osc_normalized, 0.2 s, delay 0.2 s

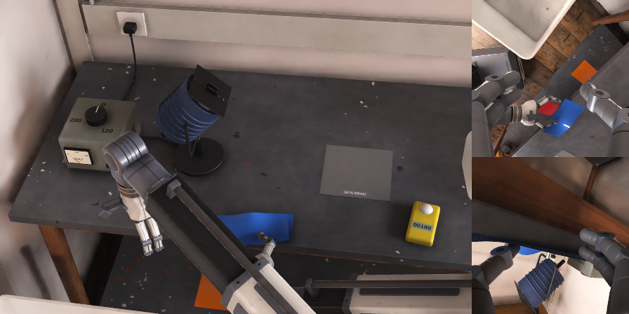R 630 13 -4, 86 -35 -37, 23 92 -33, 71, tips 0 -46 145, 12 42 146, -12 43 146. L 633 258 242, 0 0 -100, 99 -16 0, 70, tips 0 45 145, 12 -43 147, -12 -43 147. Camera -282 581 1453, 59 -36 -73, -57 -82 -6

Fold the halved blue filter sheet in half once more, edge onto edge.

[-0.006, 0.013, 0.000, 0.000, 0.000, 0.000, 0.11, 0.000, 0.000, 0.000, 0.000, 0.000, 0.000, 0.000, 0.000, 0.000, 0.000, 0.000, 0.000, 0.000, 0.000, 0.000, -0.12, 0.000, 0.000, 0.000, 0.000, 0.000, 0.000, 0.000, 0.000, 0.000]
